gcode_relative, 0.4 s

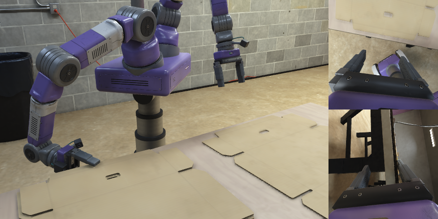R 8 -506 772, 97 -15 -16, 16 -2 99, 77. L 356 -22 948, 23 -21 -95, -67 -74 0, 94. Camera 455 -1180 1267, -29 89 -35, 95 30 -2

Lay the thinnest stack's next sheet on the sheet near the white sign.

T1 G91 G1 X-3.0 Y3.2 Z0.0 A0.0 B0.0 C0.0 S75.6
